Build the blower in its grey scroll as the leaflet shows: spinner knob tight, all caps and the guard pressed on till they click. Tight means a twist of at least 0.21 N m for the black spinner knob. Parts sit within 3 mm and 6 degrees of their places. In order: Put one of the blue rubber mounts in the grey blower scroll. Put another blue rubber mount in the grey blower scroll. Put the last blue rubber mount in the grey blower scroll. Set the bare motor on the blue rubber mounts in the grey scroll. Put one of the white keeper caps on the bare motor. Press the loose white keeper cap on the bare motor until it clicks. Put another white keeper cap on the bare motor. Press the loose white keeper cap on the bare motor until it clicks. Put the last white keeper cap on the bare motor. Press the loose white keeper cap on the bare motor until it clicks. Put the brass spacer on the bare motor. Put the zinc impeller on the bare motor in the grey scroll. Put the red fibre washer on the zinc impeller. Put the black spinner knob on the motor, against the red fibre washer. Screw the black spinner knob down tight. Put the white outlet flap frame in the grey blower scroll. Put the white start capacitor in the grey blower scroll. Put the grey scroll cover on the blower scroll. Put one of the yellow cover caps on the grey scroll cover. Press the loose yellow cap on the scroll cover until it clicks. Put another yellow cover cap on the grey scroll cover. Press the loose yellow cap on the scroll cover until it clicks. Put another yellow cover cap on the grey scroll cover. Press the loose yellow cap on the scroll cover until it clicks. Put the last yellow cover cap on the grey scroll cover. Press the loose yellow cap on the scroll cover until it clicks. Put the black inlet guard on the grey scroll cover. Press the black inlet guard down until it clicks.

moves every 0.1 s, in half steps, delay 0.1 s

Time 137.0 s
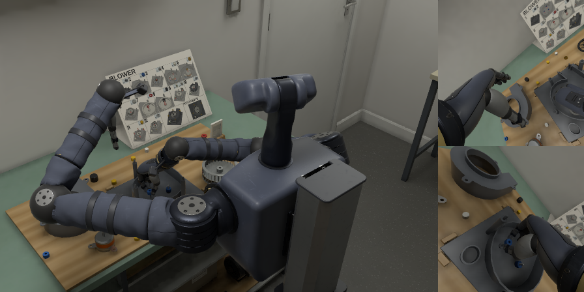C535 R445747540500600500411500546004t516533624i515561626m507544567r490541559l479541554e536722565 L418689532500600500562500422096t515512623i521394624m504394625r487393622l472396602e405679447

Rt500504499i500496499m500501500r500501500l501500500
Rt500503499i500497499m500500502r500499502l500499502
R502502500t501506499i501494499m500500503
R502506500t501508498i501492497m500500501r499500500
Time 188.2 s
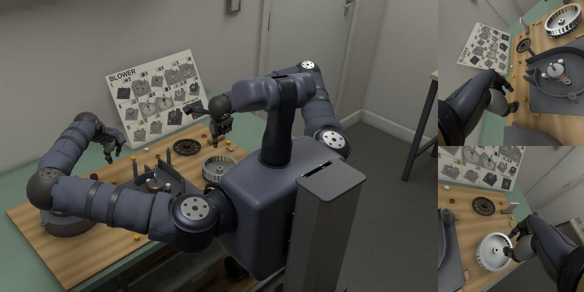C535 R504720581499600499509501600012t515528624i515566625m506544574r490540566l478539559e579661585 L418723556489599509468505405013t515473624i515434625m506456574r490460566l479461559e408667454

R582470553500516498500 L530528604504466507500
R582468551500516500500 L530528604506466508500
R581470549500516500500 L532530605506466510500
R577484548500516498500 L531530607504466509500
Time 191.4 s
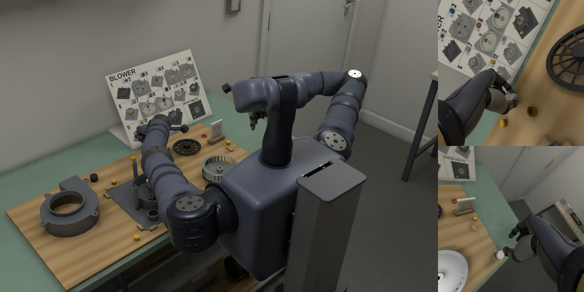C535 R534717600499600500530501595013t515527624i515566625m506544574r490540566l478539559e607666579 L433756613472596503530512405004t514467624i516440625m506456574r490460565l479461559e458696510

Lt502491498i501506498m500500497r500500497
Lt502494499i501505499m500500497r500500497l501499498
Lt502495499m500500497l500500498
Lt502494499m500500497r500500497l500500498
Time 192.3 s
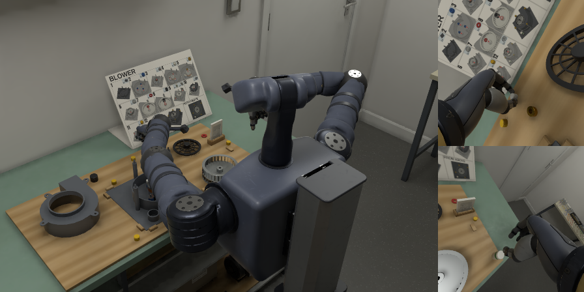C535 R534717600499600500530501595013t515527624i515566625m506544574r490540566l478539559e607666579 L433756613472596503530512405003t515466624i516440625m506456566r490460558l479460553e457696510

L505442481500492500500t501496499i500504499r499498500
L508434461500486500500i500503499m500500502r499499501l500500501e433466473
L511440439500478500500i501504499m500500503l500500502e427472461
L514450421500470500500t501495499
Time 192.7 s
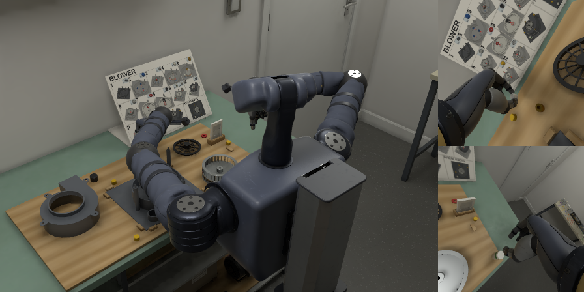C535 R534717600499600499530501595013t515527624i515566625m506544574r490540566l478539559e607666579 L434745609471596502535512407003t515466624i515440626m506456564r490458558l478459552e446690506

L516456411498464500500t501494498i501506498m500500501
L517462407498464500500t501493498i501507498m500500499l501500500
L517466405498464500500t501492498i501508498m500500498r500499499l501500499
L517472405498464500500r500499498l500500498e469478474
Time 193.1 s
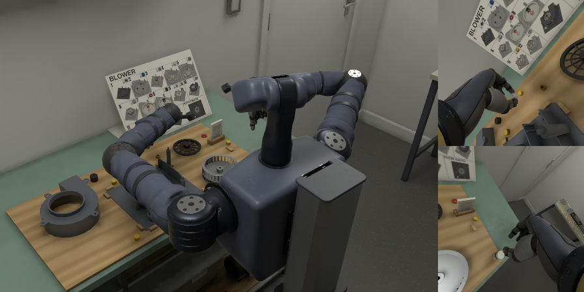C535 R533717600499600499530501595013t515527624i515566625m506544574r490540566l478539559e607666579 L437735591472596496556513419003t515466624i516440625m506456566r490458559l478459554e434685497

L517476407498464500500i501508497m500499498l500499498e475470477
L517482407496464499500r500499498e482480483
L518488410496464499500e485492486
Re500502500 L518498412496464499500e488488489
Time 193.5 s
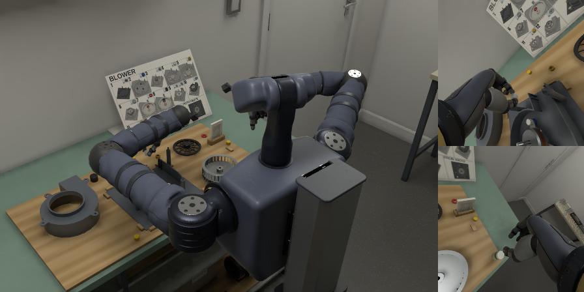C535 R534717600499600499530501595013t515527624i515566625m506544574r490540566l478539559e607666579 L441729568474596488578513439003t515466624i516440625m506455564r490457557l478458551e427680491

L517504416498464500500e492466490
L516508419498464500500e498452493
L514518429496466499500e502460499
L508530442496470499500e507470504
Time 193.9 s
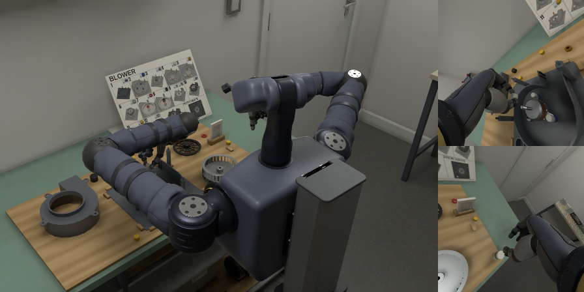C535 R533717600499600499530501595013t515527624i515566625m506544574r490540566l478539559e607666579 L444730552478596483590513458003t515466624i516440625m506455564r490457556l478458551e425674489

L506552458498482500500e509480506
L507568471e508494508
L504560483498498500500t501493498i501506499m500500499e508508510
L502542492t501492497i501507498e504514507
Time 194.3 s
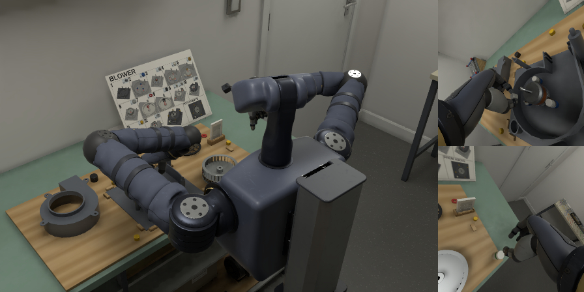C535 R534717600499600500530501595013t515527624i515566625m506544574r490540566l478539559e607666579 L446740542481596479595513471003t515466624i516440625m506455564r490457556l478458551e427670490

L499524498t500493498i500506498
Lt500496499i500504499m500501501r500501501l501501501
Lt500497499m500501503r500501502l501501502
Lt501496499m500501504r500501503
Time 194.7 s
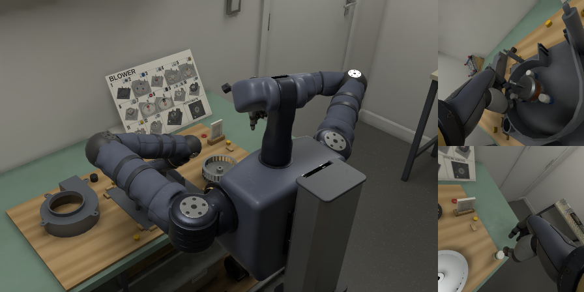C535 R533717600499600500530501595013t515527624i515566625m506544574r490540566l478539559e607666579 L446746541481596479595513471003t514466624i515439625m506455563r490457557l478459552e427672491

Ll500501502
L500504500
L500510500
L500512498
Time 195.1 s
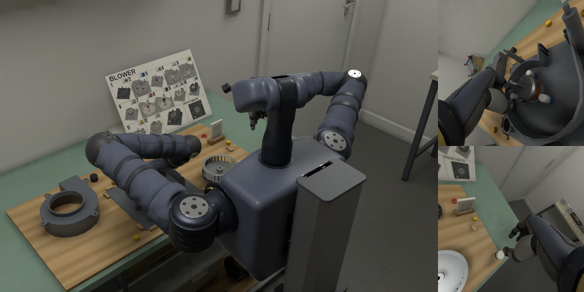C535 R534717600499600500530501595013t515527624i515566625m506544574r490540566l478539559e607666579 L446747541481596479595512471003t515466624i516439626m506456567r490458559l478460554e427672491

L500512498
L500512498
L500510500
L500508500
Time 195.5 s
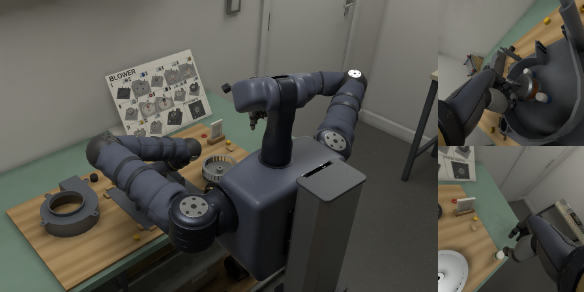C535 R534717600499600500530501595013t515527624i515566625m506544574r490540566l478539559e607666579 L446749541481596479595512471003t515466624i516439626m506456567r490458559l478460554e427674491

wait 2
Lt500497499m500500501r500500501
L500500500t500499500i500501500
Lt500501500i500499500m500500499r500500499
L498498500t500502500i500498500m500500499r500500499
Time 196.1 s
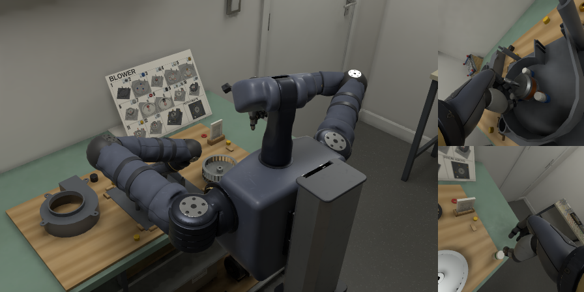C535 R534717600499600500530501595013t515527624i515566625m506544574r490540566l478539559e607666579 L446750541481596479595512471004t515467624i516439626m506456567r490458560l478460554e427675491

L498492500t500503500i499497500
L499484498t500504500i499496500
L500482498i499496500m500500501r500500501
L500484500t500503500i500497500m500501503r500500502l500501502
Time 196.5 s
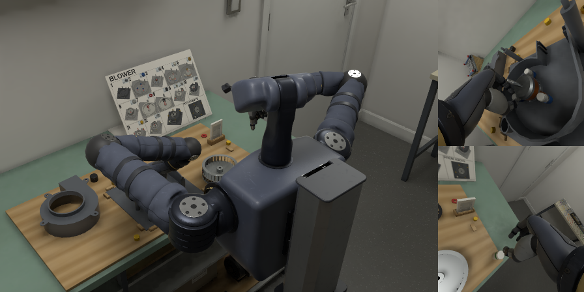C535 R533717600499600500530501595013t515527624i515566625m506544574r490540566l478539559e607666579 L446747540481596479595513471010t514471624i515435626m506456566r490458559l478460554e427673491

L500490500m500502504r500500503l501501504
Lm500502504r500500503
Lm500500502l501500503
Lt501501500m500500502r500500502l500500502
Lt500496500i500506499m500498503r500502503
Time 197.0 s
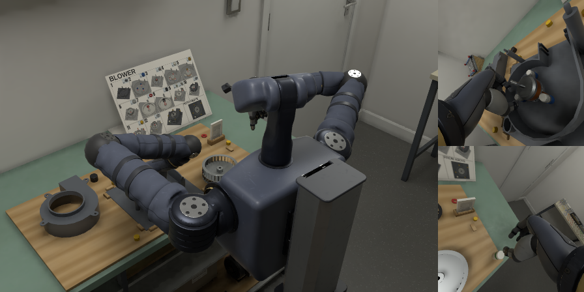C535 R533717600499600500530501595013t515527624i515566625m506544574r490540566l478539559e607666579 L446746540481596479595512471012t515472624i515433626m507458571r490458564l479461559e427672490

Lt500496500l500500501
L500502498t500496500i500506500
Lt500497500i500504500
L500504500t500497500i500504500
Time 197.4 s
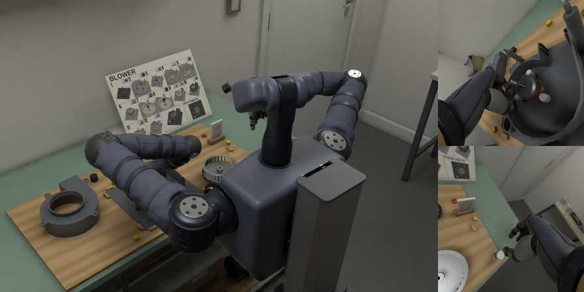C535 R534717600499600500530501595013t515527624i515566625m506544574r490540566l478539559e607666579 L446746540481596479595512471006t515468624i515439625m507456574r490460566l479461559e427672490

L500506500t500497500i501505500
L500508500t500496500i500505500
L500508500t500496500i500505500
L500508498t501500500i500501500
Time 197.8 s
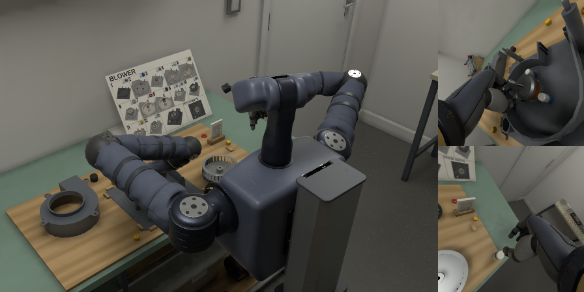C535 R534717600499600500530501595013t515527624i515566625m506544574r490540566l478539559e607666579 L446747540481596479595513471000t515465624i516444626m507456574r490460566l479461559e427673491

L500510498t501494498i501508497m500500499r500499499l500500499
L498512500m500500498r500499498l500500498
L500512500
Lm500500498r500500498
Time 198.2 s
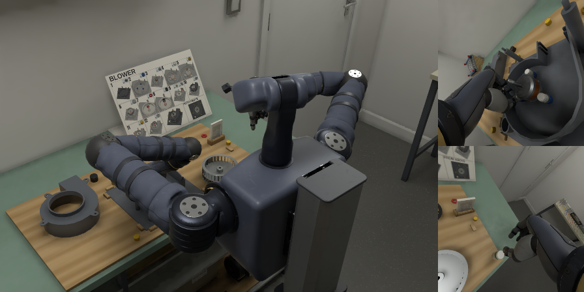C535 R534717600499600500530501595013t515527624i515566625m506544574r490540566l478539559e607666579 L446748541481596479595513471000t514464624i516445625m507456572r490459564l478461558e427674491

Li501506498l501499499
hold
L500506498r500500499
L500488498t501499500i500502499r500500501
L500466502t501505500i500495500m500500502r500500502l500500501e499474496
L499436514t500510501i498487501m500500503l500500502e505454497
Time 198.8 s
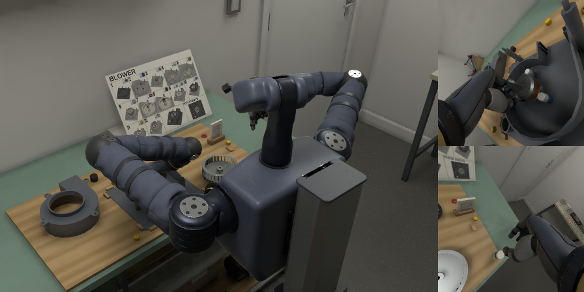C535 R534717600499600500530501595013t515527624i515566625m506544574r490540566l478539559e607666579 L446747540481596479595513471000t515462623i517448624m507456571r490459563l479460557e427673491

L497416528500502498500t500510501i499487501r500500502
L496424550508506494500
L494442573515512489500l500501501
L494468589518516486500
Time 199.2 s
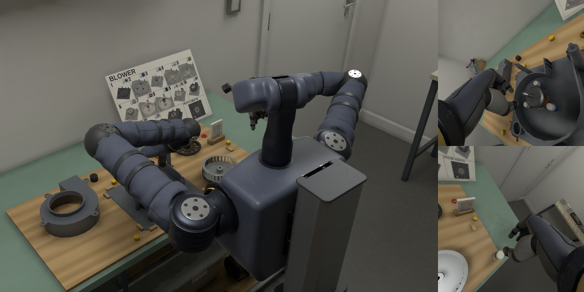C535 R534717600499600500530501595013t515527624i515566625m506544574r490540566l478539559e607666579 L446731549483597483594511468012t515472624i516434625m507456574r490460566l479460559e428663490

L496488600520516486500
L497504602520514486500e519514523
L497512602518514486500
L496520600517514488500
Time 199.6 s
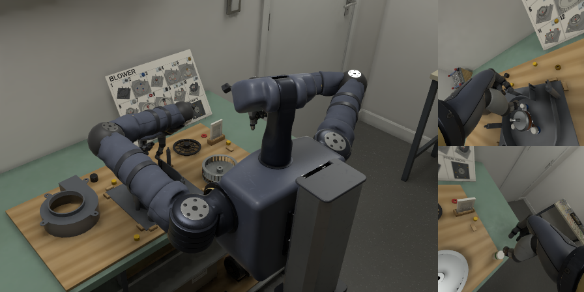C535 R533717600499600500530501595013t515527624i515566625m506544574r490540566l478539559e607666579 L445728568492600496592506460013t515473624i516433625m507456574r490460566l479461560e430665493

L494530598518514486500
L494536598516514485500
L497540594516512487500
L501552579515510489500
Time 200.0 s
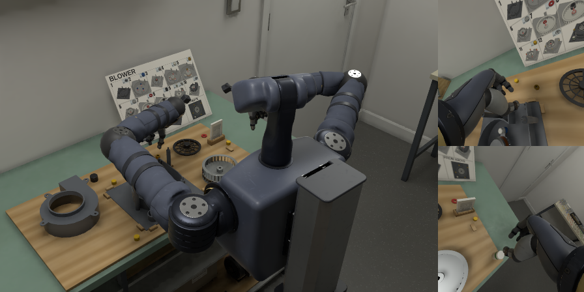C535 R533717600499600500530500595013t515527624i515566625m506544574r490540566l478539559e607666579 L444733590502600507588501452013t515473624i516433625m507456574r490460566l479461560e436674499

L501562560513508491500e532562520
L498558533e522562512
L498548510e510552500
L498528501
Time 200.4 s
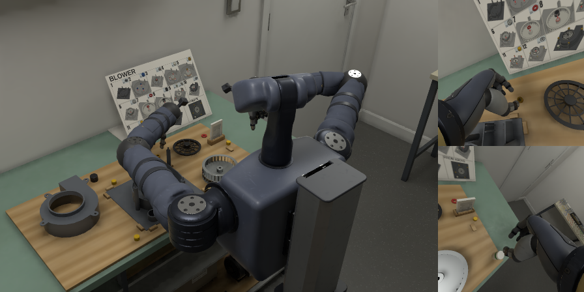C535 R534717600499600500530501595013t515527624i515566625m506544574r490540566l478539559e607666579 L444746604509599514585499447013t515473624i516433625m507456574r490460566l479461560e444688504

hold
hold
L502502499
L500504498t500502500i500498500
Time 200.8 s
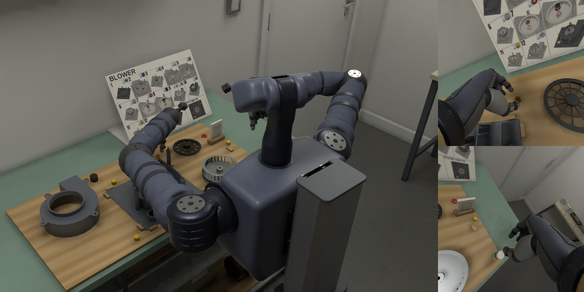C535 R534717600499600500530501595013t515527624i515566625m506544574r490540566l478539559e607666579 L444748604509599514585500447013t515473624i516433625m507456574r490460566l479461560e444690504

L499520498
L498534500e505534495
L500540500
L500534500
